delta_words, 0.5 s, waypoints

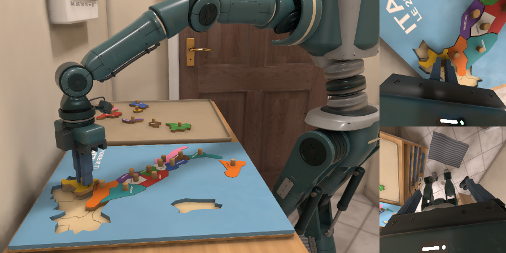R 370 44 1424, 0 100 0, 81 0 59, 110. L -222 335 658, 0 100 1, 77 0 -63, 10. Base. Camera 375, 0 32 95, 100 0 0

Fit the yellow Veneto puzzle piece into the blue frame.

R right 0 L left 1 down 3 close 10 B500500500
